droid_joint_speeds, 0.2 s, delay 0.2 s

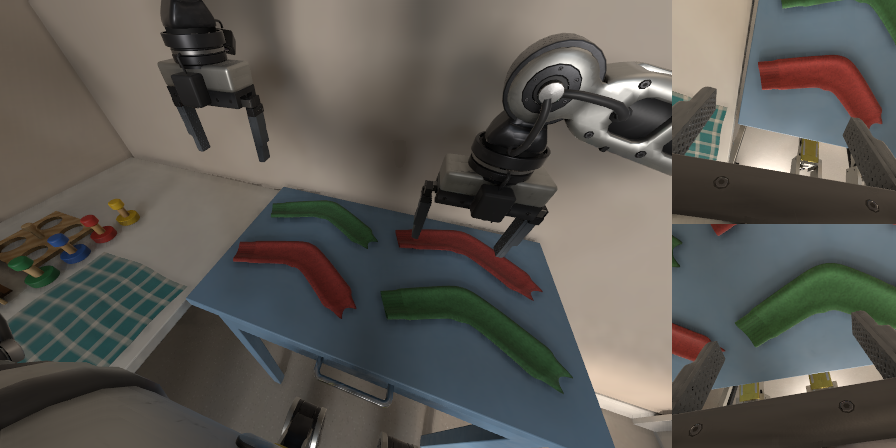R joints 91 30 -78 107 -85 102 -102, 395 -82 300, 0 0 -100, 0 -100 0, 110. L joints -28 130 36 102 124 -84 32, 412 303 380, 0 0 -100, 0 -100 0, 110. Torso joints 365. Base. Head 18 45. Camera 118 25 560, 68 22 -70, 30 -95 0

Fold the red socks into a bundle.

[-0.01, -0.01, 0.00, -0.02, -0.01, -0.01, -0.01, 0.00, 0.00, 0.00, 0.00, 0.00, 0.00, 0.00, 0.00, 0.00, 0.000, -0.002, 0.000, 0.01, 0.00, 0.00]
